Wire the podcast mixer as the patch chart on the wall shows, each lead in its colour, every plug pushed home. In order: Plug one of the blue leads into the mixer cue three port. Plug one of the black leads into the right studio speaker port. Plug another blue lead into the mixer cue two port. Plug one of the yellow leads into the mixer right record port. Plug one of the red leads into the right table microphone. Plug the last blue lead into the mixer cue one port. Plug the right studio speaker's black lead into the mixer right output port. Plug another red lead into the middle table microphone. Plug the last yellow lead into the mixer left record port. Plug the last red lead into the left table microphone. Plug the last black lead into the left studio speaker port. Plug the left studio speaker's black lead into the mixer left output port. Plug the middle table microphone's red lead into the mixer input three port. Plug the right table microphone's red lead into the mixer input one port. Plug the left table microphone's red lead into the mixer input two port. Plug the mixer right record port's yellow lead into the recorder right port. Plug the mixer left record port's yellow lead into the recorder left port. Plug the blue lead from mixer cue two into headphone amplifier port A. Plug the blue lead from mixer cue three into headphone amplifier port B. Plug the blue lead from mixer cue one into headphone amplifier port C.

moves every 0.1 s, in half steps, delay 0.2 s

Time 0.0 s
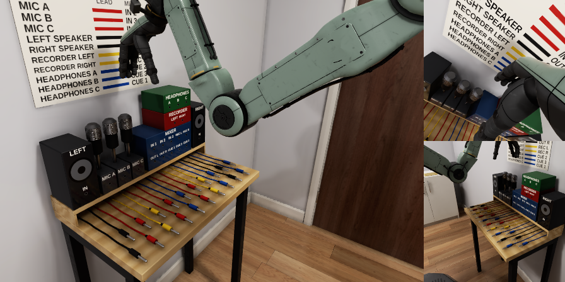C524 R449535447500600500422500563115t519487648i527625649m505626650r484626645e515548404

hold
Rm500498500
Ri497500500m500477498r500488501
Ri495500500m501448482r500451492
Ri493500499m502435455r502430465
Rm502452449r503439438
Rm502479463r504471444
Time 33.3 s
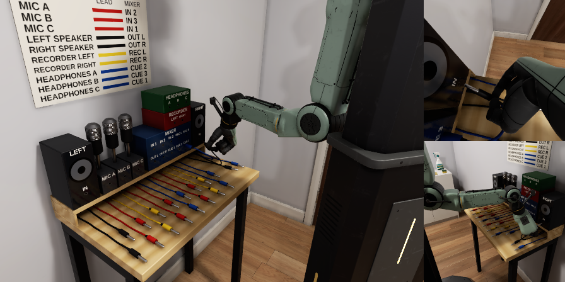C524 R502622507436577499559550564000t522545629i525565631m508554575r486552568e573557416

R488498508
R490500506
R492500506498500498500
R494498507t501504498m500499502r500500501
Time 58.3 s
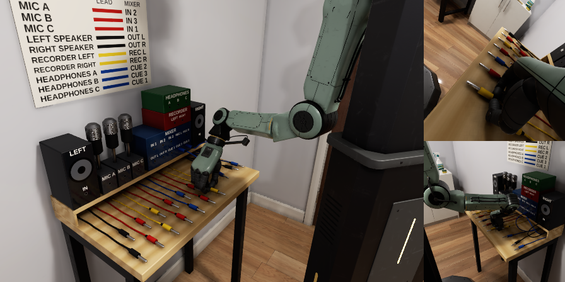C524 R501636454500600500442500419000t522544629i525566630m508552589r486548580e569556420

R500498500m500500496r500500497
R502492498m500500496r500500497
R508486494500502500500m500500496r500501497
R518478486502512498500m500500496r500501497
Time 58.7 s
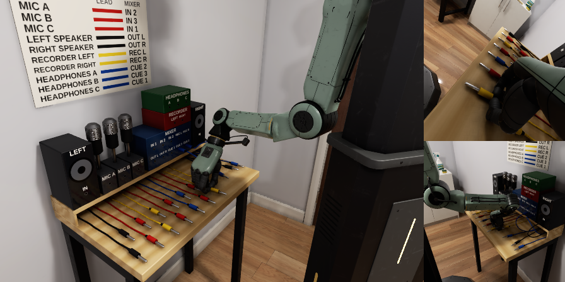C524 R501636454500600500442500419000t523545628i526565630m508552584r486548574e569556420

R527468480505522495500
R528464478506536493500m500501497r500501497
R522464483504550493500
R507470495504562491500
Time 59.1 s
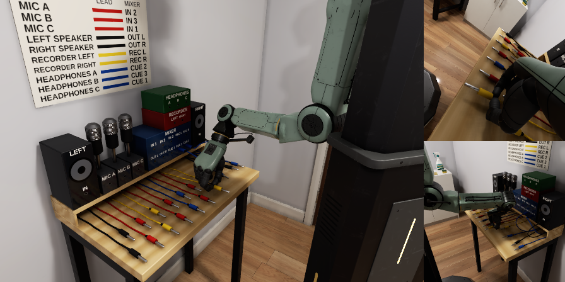C524 R504631451502600502435502424000t523545628i526565630m508552579r486549571e575557414

R492476506503566488500m500501498r500501498
R483480512500566490500
R480484516500564492500
R478486517498562491500
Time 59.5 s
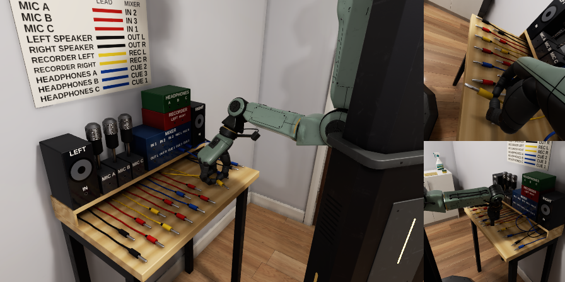C524 R507624450510599502409510460000t522545628i526565630m508553577r486550568e584556403

R479484518498562491500
R479484518495562493500
R480484516495560493500
R479482518495560493500
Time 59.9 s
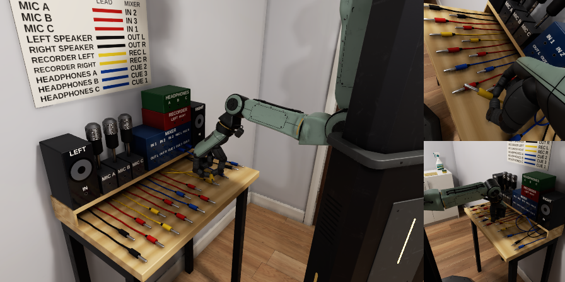C524 R502621453517598493402517507000t522545628i526565630m508554576r486551567e587556403

R481480520493564494500
R484480525488566497500
R487478530486568499500
R489476532485568501500
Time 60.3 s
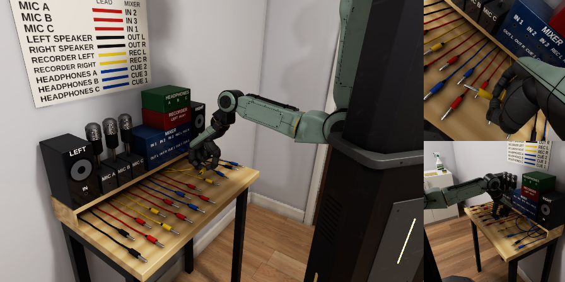C524 R498617457515597480417523550000t522545628i526565630m508554576r486551567e585556405

R488476534487568503500
R490476537487568505500
R491474539486568507500
R495476540486570507500
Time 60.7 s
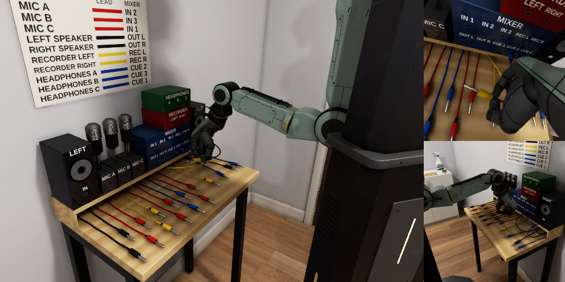C524 R494612463500594465452531582000t522545628i526565630m508554576r486551567e581557408

R497480540488570509500
R499486541490568510500
R503494542489568512500
R505502542491568512500
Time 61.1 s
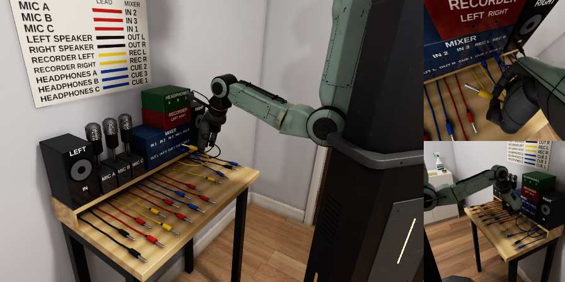C524 R492606472473589462498539592000t522545628i526565630m508554576r486551567e577557411

R503512542495564513500
R499522541497558512500
R494524534498548510500
R492522525501538506500
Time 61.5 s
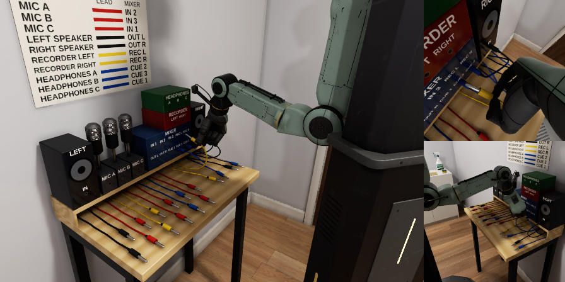C524 R492606482449582477539547579000t522545628i526565630m508554576r486551567e576557412

R493518515503526503500
R494512509502514500500
hold
hold
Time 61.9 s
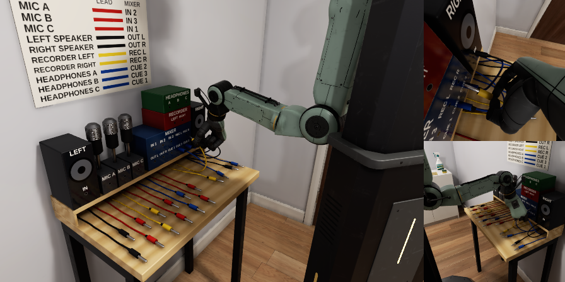C524 R490611489439579493558550565000t522545628i526565630m508554576r486551567e574557414

R500500500
R496500501
R493502505
R490502508
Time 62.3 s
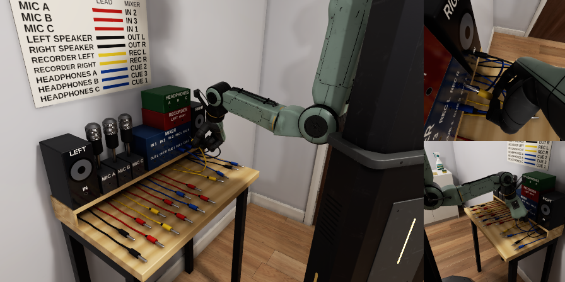C524 R489612489439579495559550563000t522545628i526565630m508554576r486551567e574557414

R490502510
R490500508
R490500506
R490498506
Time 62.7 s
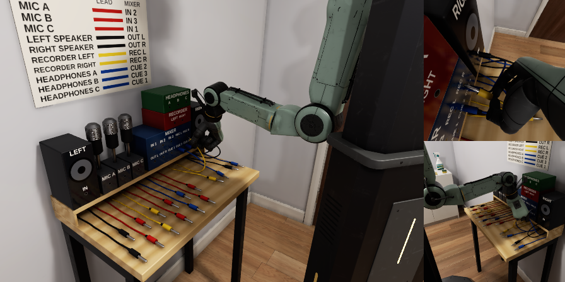C524 R487612491439579495559550563000t522545628i526565630m508554576r486551567e572557416

R490496506
R496490507500498498500
R500484508499496496500
R502478511497494493500
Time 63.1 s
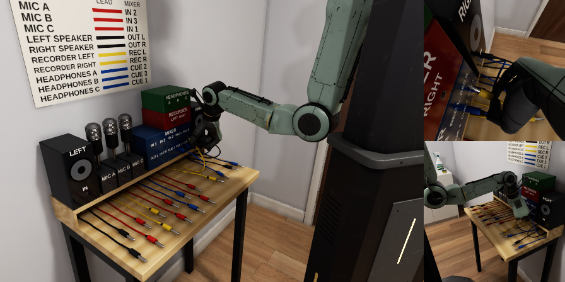C524 R486612492440580495560549563000t521546628i526565630m508554576r486551567e570557417

R502474511497492493500
R502472511499492494500
R502474511499494494500
R502480511499494494500
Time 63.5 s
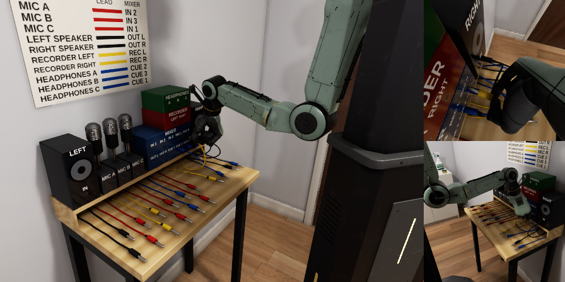C524 R488608493444582490559548565000t521546628i525565630m508554576r486551567e569556418

R501486506499496496500
hold
hold
hold
